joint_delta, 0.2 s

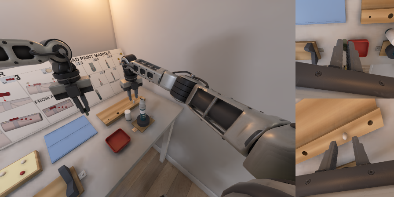R joints 79 8 -65 44 -114 98 -163, 596 -110 69, 0 0 -100, 25 -97 0, 30. L joints 113 24 -113 82 -60 84 -117, 473 108 153, -13 -3 -99, 20 -98 0, 9. Torso joints 362. Base. Head -20 38. Camera 121 -30 428, 74 -27 -62, -34 -94 0

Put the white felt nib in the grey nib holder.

R500500500499499499500500 L500500500500500500500491 B500500500
